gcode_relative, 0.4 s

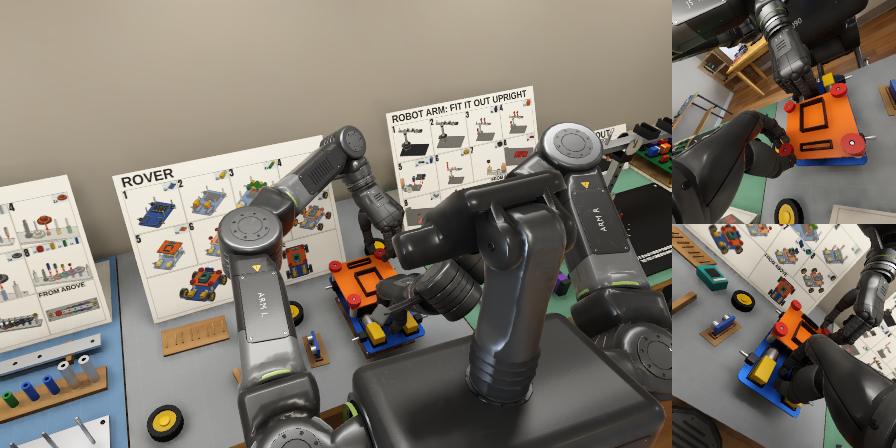R 330 -11 65, 1 1 -100, 99 15 1, 0, tips 15 37 124, 16 58 125, 6 44 74, -9 40 67, -21 39 60. L 487 -46 101, -6 -3 -100, 87 48 -6, 18, tips 19 -37 125, 21 -71 125, 5 -69 126, -10 -40 66, -21 -39 60. Base. Camera -156 249 758, 73 -23 -64, -30 -95 0

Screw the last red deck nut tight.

T1 G91 G1 X-0.1 Y-0.3 Z0.0 A0.0 B0.0 C0.0 S5.1
T1 M100 (thumb) 0.0 -1.0 0.3
T2 G91 G1 X-0.3 Y-0.6 Z-1.0 A0.0 B0.0 C0.0 S37.4
T2 M100 (thumb) -3.6 37.5 4.2
T2 M100 (index) 0.2 0.8 1.8
T2 M100 (middle) -0.9 -8.3 -1.7
M100 (base) 0.0 0.1 0.0
